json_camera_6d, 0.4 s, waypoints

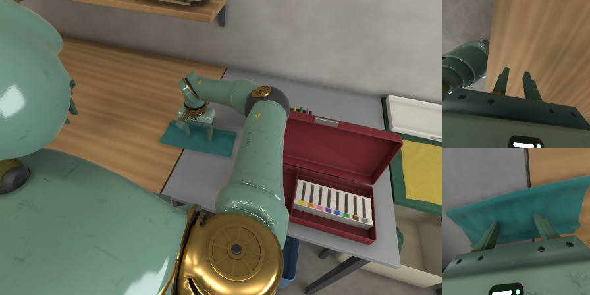R -80 -43 886, 0 62 78, -97 -20 15, 72. L -454 -96 748, -1 63 78, 25 -75 61, 30. Base. Camera 686, 1 -62 -78
{"right": {"position": [-0.080, -0.043, 0.886], "rotation": [-0.249, 0.756, -0.606, -0.969, -0.197, 0.152], "gripper": 0.072}, "left": {"position": [-0.454, -0.096, 0.748], "rotation": [-0.969, -0.197, 0.150, 0.247, -0.751, 0.612], "gripper": 0.030}, "base": [0.000, 0.000, 0.000]}

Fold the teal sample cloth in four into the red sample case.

{"right": {"position": [-0.080, -0.041, 0.892], "rotation": [-0.248, 0.759, -0.602, -0.969, -0.198, 0.151], "gripper": 0.072}, "left": {"position": [-0.454, -0.096, 0.747], "rotation": [-0.969, -0.197, 0.150, 0.247, -0.751, 0.612], "gripper": 0.030}, "base": [0.000, 0.000, 0.000]}
